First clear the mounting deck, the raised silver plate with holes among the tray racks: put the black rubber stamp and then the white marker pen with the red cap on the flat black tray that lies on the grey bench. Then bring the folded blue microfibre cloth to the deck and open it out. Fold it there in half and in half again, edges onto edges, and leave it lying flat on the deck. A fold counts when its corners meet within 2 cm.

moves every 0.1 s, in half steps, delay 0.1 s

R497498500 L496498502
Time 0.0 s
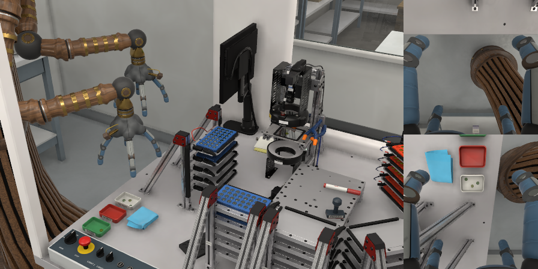C530 R429740626500600500476500597195t500390679i609500679m500609679r391500679e331673593 L431726717500600500523500403196t500610679i610500679m500390679r390500679e332650686

R497498503
L499498502
R496498505e497506507
R497496507501498498500e492510516
R496496512503496497500e490512522
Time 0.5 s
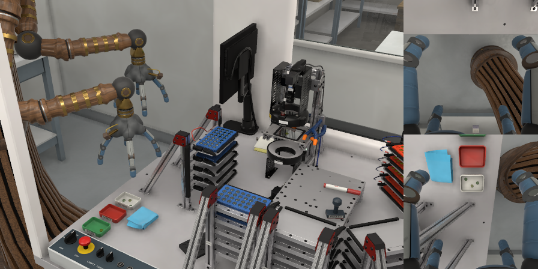C530 R429740626500600500476500597195t500390679i609500679m500609679r391500679e331674593 L431726717500600500523500403196t500610679i610500679m500390679r390500679e332650686

R494494513e490514525
R496492515503496497500e490516531 L496500502
R499492517503496497500e488518537
R500490516501496496500e489520542
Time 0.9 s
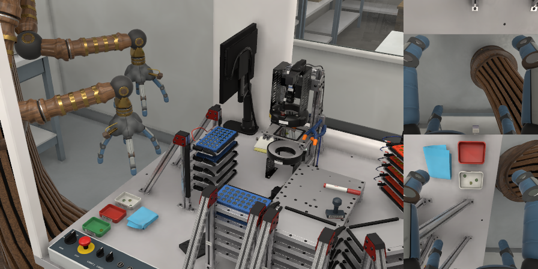C530 R429739629502600502474498596195t500390679i609500679m500609679r391500679e328677599 L431726717500600500523500403196t500610679i610500679m500390679r390500679e332650686

R502486517502494494500e491522546
R506482518502494494500e492524551
R509478518502494494500e497524554
R513476516502494491500e502522558
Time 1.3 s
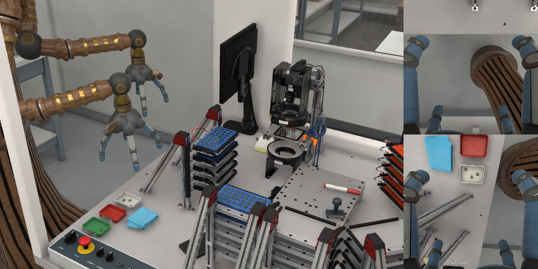C530 R430737632506600504470498595195t500390679i609500679m500609679r391500679e325681609 L431726717500600500523500403196t500610679i610500679m500390679r390500679e332650686

R518472512502496491500e505522561
R521466509500496490500e510520560
R525464505499496489500e515520561
R526460500499496489500e520518560
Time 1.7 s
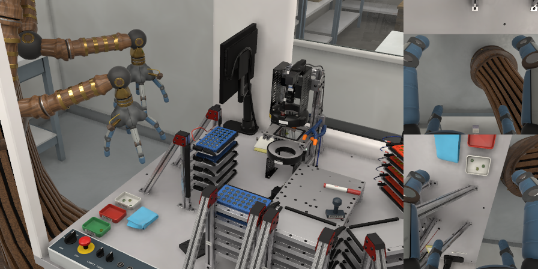C530 R435731635512599506466498594195t500390679i609500679m500609679r391500679e325686622 L431726717500600500523500403196t500610679i610500679m500390679r390500679e332650686

R528456497498496490500e526516557
R529454493496496489500e530514552
R530452488494496488500e532512549
R529452483494498488500e535510546
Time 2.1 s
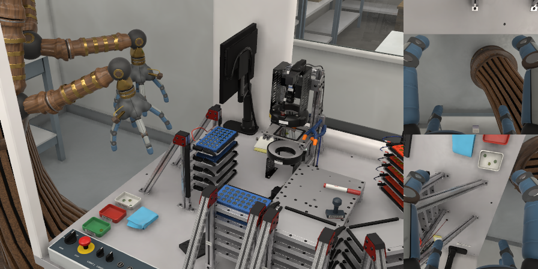C530 R442721634520598506463502593195t500390679i609500679m500609679r391500679e330689634 L431726717500600500523500403196t500610679i610500679m500390679r390500679e332650686

R526452480496498489500e537506540
R523452478495498491500e538504536
R523452475493500489500e537504530
R520456475493500489500e535504526
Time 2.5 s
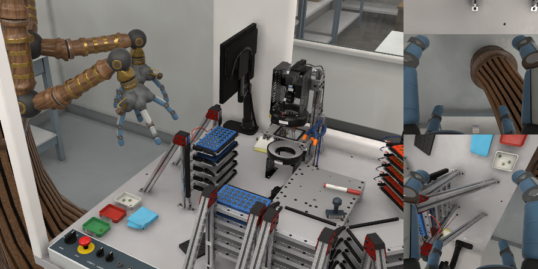C530 R448712630527596504461508592195t500390679i609500679m500609679r391500679e337691643 L431726717500600500523500403196t500610679i610500679m500390679r390500679e332650686

R516458477493500492500e535502521
R513462477495500493500e533500516
R511468480495500493500
R507472482494502495500
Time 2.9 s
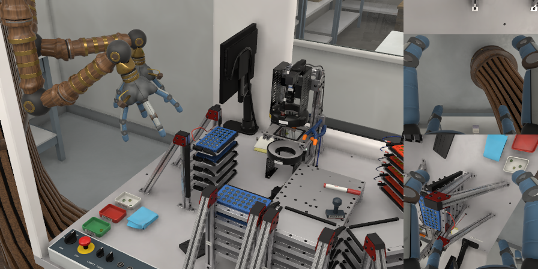C530 R453703624534594500461514591195t500390679i609500679m500609679r391500679e344691647 L431726717500600500523500403196t500610679i610500679m500390679r390500679e332650686

R504476488495502496500
R502484491497500497500
R499492494
hold
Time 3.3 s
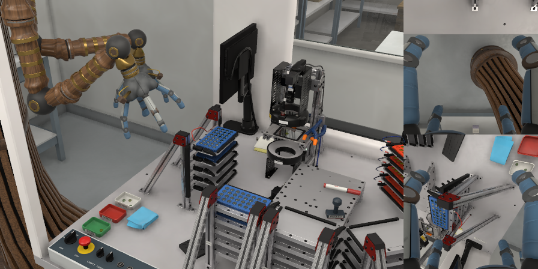C530 R455697620537593496462519591195t500390679i609500679m500609679r391500679e348691649 L431726717500600500523500403196t500610679i610500679m500390679r390500679e332650686

hold
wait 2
R496496502
R495496503
R495496503
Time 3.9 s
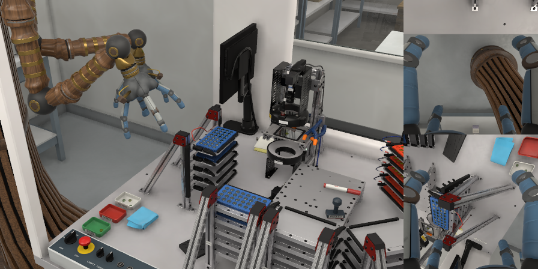C530 R455697619537593496462519591195t500390679i609500679m500609679r391500679e348691649 L431726717500600500523500403196t500610679i610500679m500390679r390500679e332650686

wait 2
R497498503
hold
R499498502
R500498500498502499500
R503498500500502497500
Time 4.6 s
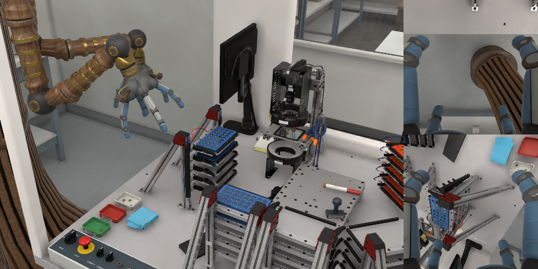C530 R455697620537593496462519591195t500390679i609500679m500609679r391500679e348691649 L431726717500600500523500403196t500610679i610500679m500390679r390500679e332650686

R503498500500502497500
R504500498500502497500
R508500499500502497500
R510500498498504496500
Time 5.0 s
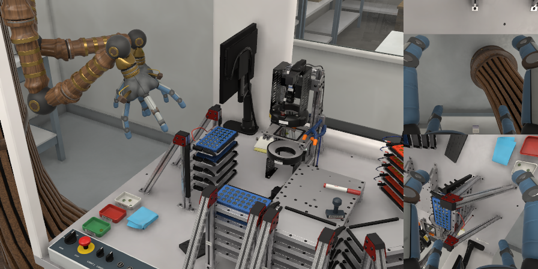C530 R457697619539592495464520591195t500390679i609500679m500609679r391500679e348691649 L431726717500600500523500403196t500610679i610500679m500390679r390500679e332650686

R510498498498504496500
R511498496498504496500
R514498496497504495500
R517500495498506493500
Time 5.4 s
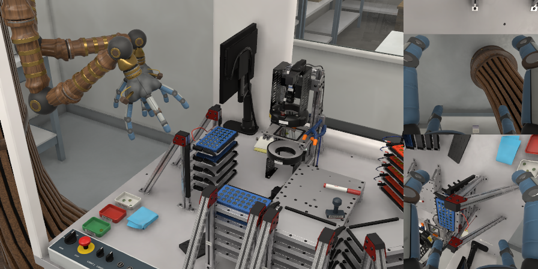C530 R460697618541591493467522592195t500390679i609500679m500609679r391500679e349691649 L431726717500600500523500403196t500610679i610500679m500390679r390500679e332650686

R517500495498506493500
R518500494498506493500
R519498492498506493500
R520498491496506492500
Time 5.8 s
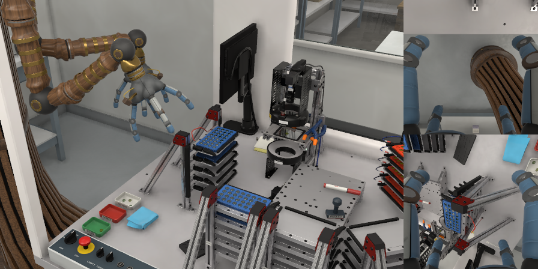C530 R465697616545589490472524593195t500390679i609500679m500609679r391500679e350691650 L431726717500600500523500403196t500610679i610500679m500390679r390500679e332650686

R522498492496506492500
R522498492496506492500
R522496489495506491500
R523496488496506489500
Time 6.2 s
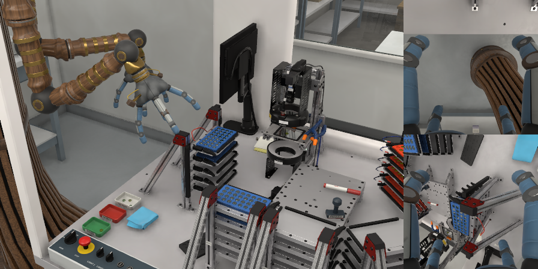C530 R470697614549586486478528594195t500390679i609500679m500609679r391500679e351691651 L431726717500600500523500403196t500610679i610500679m500390679r390500679e332650686

R526496487496506489500
R526494487495508491500e508498496
R526494487495508491500e507498495
R532492482494508488500e506500492
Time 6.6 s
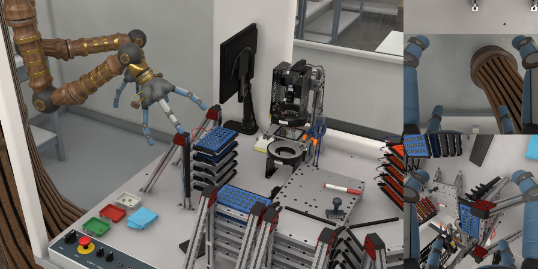C530 R476697611553583482484531594195t500390679i609500679m500609679r391500679e352691651 L431726717500600500523500403196t500610679i610500679m500390679r390500679e332650686

R540492479493510484500
R547490474491510482500
R548488472491512480500
R547488474491510480500
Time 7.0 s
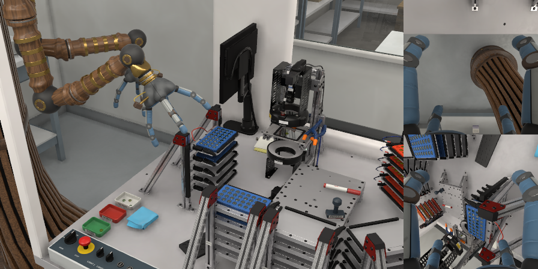C530 R479696609556580478488534593195t500390679i609500679m500609679r391500679e353691650 L431726717500600500523500403196t500610679i610500679m500390679r390500679e332650686

R535490479491508485500
R525490485494506488500e505500491
R521490486494504488500e502500488
R525488482493504487500e503500490
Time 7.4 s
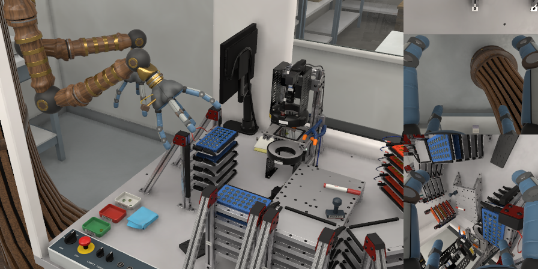C530 R489694604563571470499540592195t500390679i609500679m500609679r391500679e355691649 L431726717500600500523500403196t500610679i610500679m500390679r390500679e332650686

R531488481491504485500e504498488
R525490485493504487500e505498491
R521490486494504488500e503500493
R519492490493502489500e503500493
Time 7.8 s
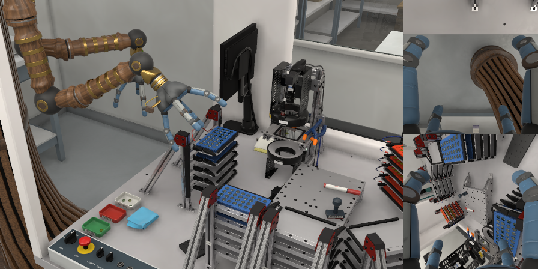C530 R496692599568564464506544589195t500390679i609500679m500609679r391500679e355691647 L431726717500600500523500403196t500610679i610500679m500390679r390500679e332650686

R517490488493502489500e502498491
R514490489493502489500e502498491
R513492490493502489500e502500491
R515494491495500491500e502500491
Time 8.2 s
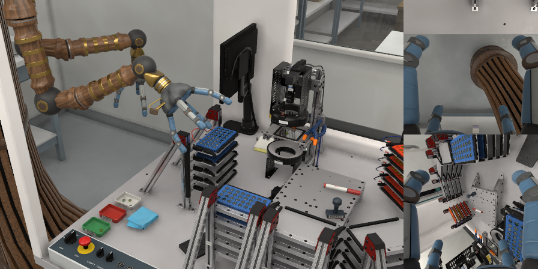C530 R500690596572556460511548587195t500390679i609500679m500609679r391500679e355690646 L431726717500600500523500403196t500610679i610500679m500390679r390500679e332650686

R515494491495500491500e502498491
R512494492495502491500e499498492
R509494495493500492500e499500492
R509494495493500492500e500500490
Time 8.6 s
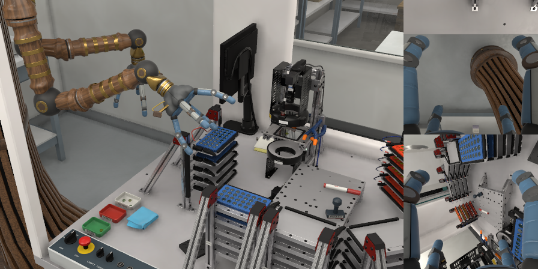C530 R504690594575550457515550585195t500390679i609500679m500609679r391500679e355690645 L431726717500600500523500403196t500610679i610500679m500390679r390500679e332650686

R508496496495500493500e500500490
R507496495495500493500e500498490
R507496495495500493500e499498492
R505496497495498493500e499500492
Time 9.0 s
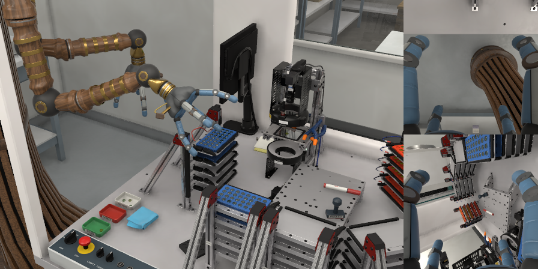C530 R507689592578544455518553583195t500390679i609500679m500609679r391500679e355690643 L431726717500600500523500403196t500610679i610500679m500390679r390500679e332650686

R506498499497498495500
R504498498497500495500
R503496500497498495500e498498490
R500498500498498496500e497498487
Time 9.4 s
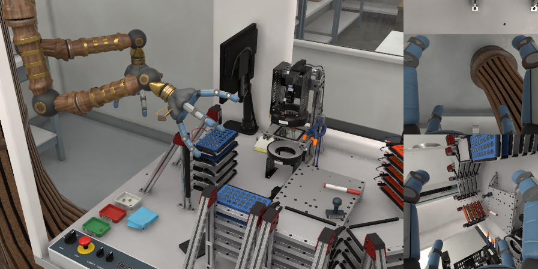C530 R509689591580539455519555581195t500390679i609500679m500609679r391500679e354690643 L431726717500600500523500403196t500610679i610500679m500390679r390500679e332650686

R500498497498500496500e499498489
R500500503498500496500e499500492
R500498503497498497500
R499498502
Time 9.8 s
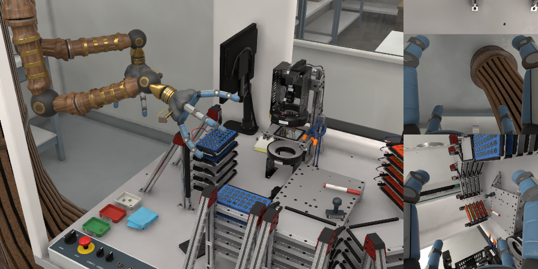C530 R510689591581536454520555581195t500390679i609500679m500609679r391500679e353690642 L431726717500600500523500403196t500610679i610500679m500390679r390500679e332650686

R499498502500500497500
R499498502500500497500
hold
hold
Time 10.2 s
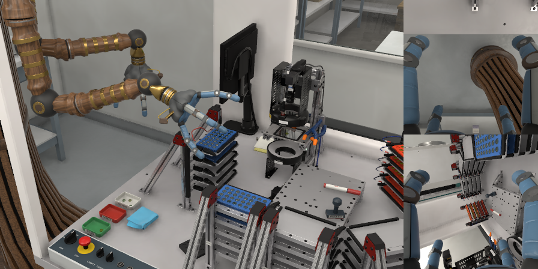C530 R511689591582535455521556580195t500390679i609500679m500609679r391500679e353690642 L431726717500600500523500403196t500610679i610500679m500390679r390500679e332650686

hold
R499498502498500499500
R500498500
R503498500494498501500
R510498498492496501500
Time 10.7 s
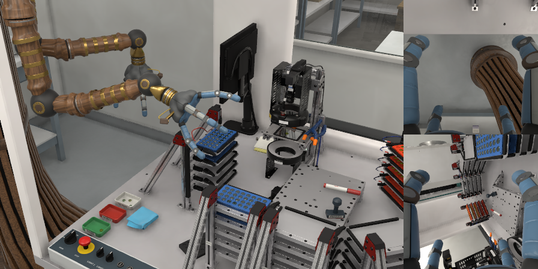C530 R511689591582534454521557580195t500390679i609500679m500609679r391500679e353690642 L431726717500600500523500403196t500610679i610500679m500390679r390500679e332650686

R515498497489496501500
R519498495484496500500e510494462
R523498493481494498500
R528498491480492499500
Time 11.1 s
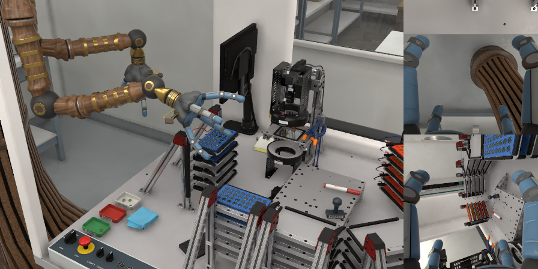C530 R516689589584530454518565574195t500390679i609500679m500609679r391500679e355690637 L431726717500600500523500403196t500610679i610500679m500390679r390500679e332650686

R534496496476490501500
R539494496472488500500
R542494498470486499500
R544494500469484500500e530478444
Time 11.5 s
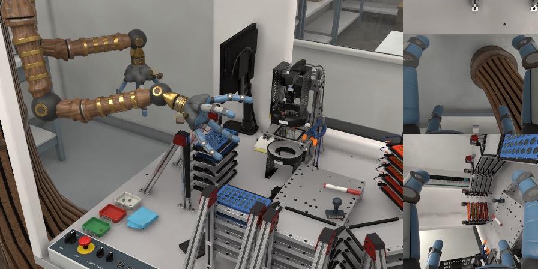C530 R523689588587522455513577563195t500390679i609500679m500609679r391500679e359687628 L431726717500600500523500403196t500610679i610500679m500390679r390500679e332650686

R549492503466482501500e534474440
R552492503465482502500e539472442
R555494509465480502500e544470443
R556492510462476503500e545466444
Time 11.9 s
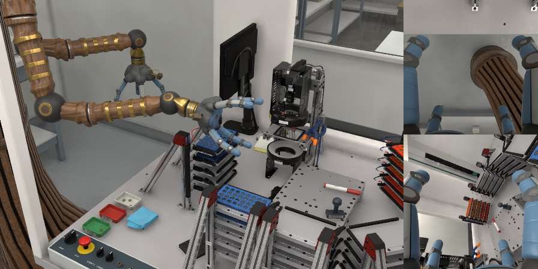C530 R537687589592511463505592539195t500390679i609500679m500609679r391500679e366683617 L431726717500600500523500403196t500610679i610500679m500390679r390500679e332650686

R557494513461474504500e548462447
R555494514461474504500e552458449
R554496516461474507500e555454452
R553498514462474508500e558452454
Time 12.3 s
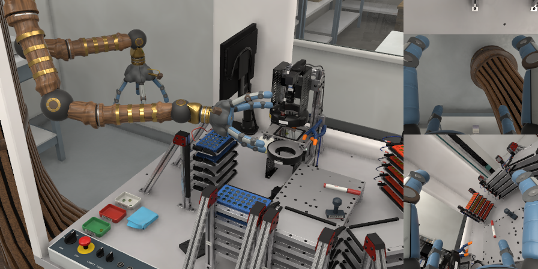C530 R549687591597505477498599514195t500390679i609500679m500609679r391500679e376675606 L431726717500600500523500403196t500610679i610500679m500390679r390500679e332650686

R551500513462474508500e558450457
R548502511461474510500e559448463
R543502507461476513500e559446468
R540502504466478513500e558446473
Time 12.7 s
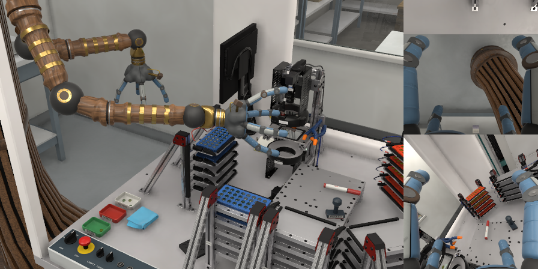C530 R562688594600508496492597479195t500390679i609500679m500609679r391500679e387665597 L431726717500600500523500403196t500610679i610500679m500390679r390500679e332650686

R537500499467480515500e557446477
R533498494467482515500e555446483
R528496491470484514500e551448488
R524498489470484514500e550450492
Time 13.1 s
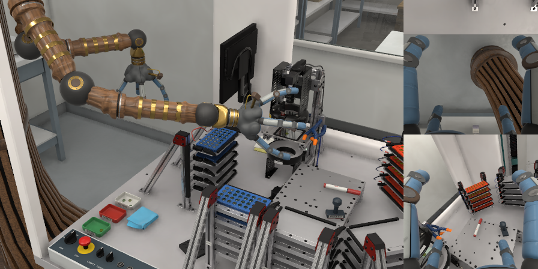C530 R571690594598518508488588454195t500390679i609500679m500609679r391500679e398654592 L431726717500600500523500403196t500610679i610500679m500390679r390500679e331650686

R521492486474486513500e548454495
R517492485477490512500e542458498
R514490483480492512500e538462500
R511490486481494510500e535468505
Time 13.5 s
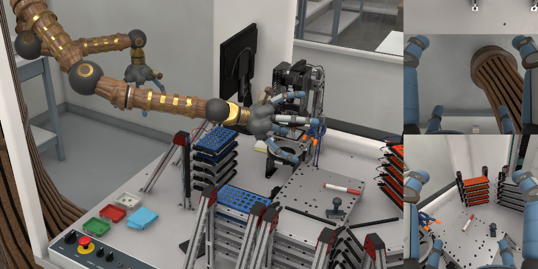C530 R577690590595529512485575436195t500390679i609500679m500609679r391500679e407644590 L431726717500600500523500403196t500610679i610500679m500390679r390500679e331650686

R507490488485496509500
R503490490488496508500
R501490493491498505500
R500492497495500503500
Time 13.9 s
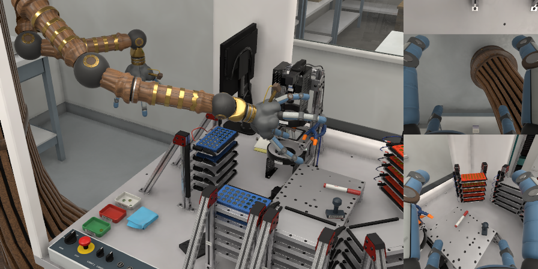C530 R579689587593536513484568428195t500390679i609500679m500609679r391500679e412637589 L431726717500600500523500403196t500610679i610500679m500390679r390500679e331650686

R497492500
R495492503499500502500
hold
hold
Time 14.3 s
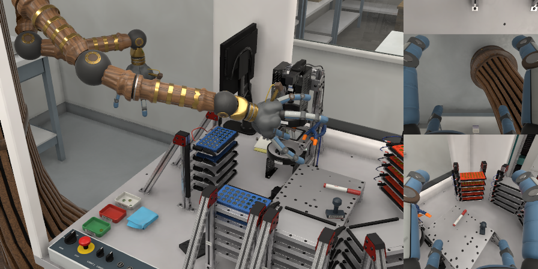C530 R580689586592538512483566426195t500390679i609500679m500609679r391500679e414635589 L431726717500600500523500403196t500610679i610500679m500390679r390500679e331650686

hold
hold
R492492507
R489490507
hold
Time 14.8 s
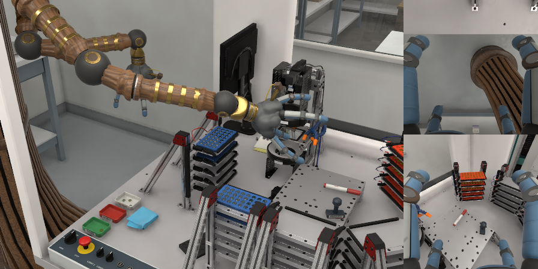C530 R580689586592538512483566427195t500390679i609500679m500609679r391500679e414634588 L431726717500600500523500403196t500610679i610500679m500390679r390500679e331650686

hold
hold
Rt500504500i496500500m500496500r504500500 L485498516
Rt500509500i491500500m500491500r509500500 L469498534
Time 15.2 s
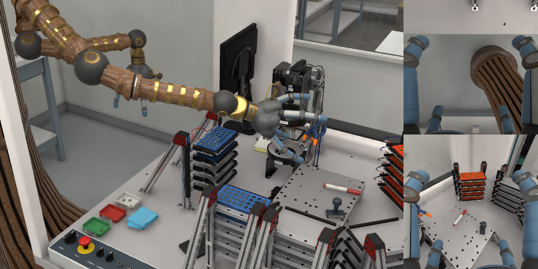C530 R579689586592538512483566427195t500391679i609500679m500609679r391500679e413634587 L431726717500600500523500403196t500610679i610500679m500390679r390500679e331650686

Rt500511500i489500500m500489500r511500500 L457498547
Rt500510500i489500500m500489500r511500500 L449498554
Rt500507500i489500500m500489500r511500500 L446498557e486490489
Rt500505500i489500500m500489500r511500500 L450500555e502462468
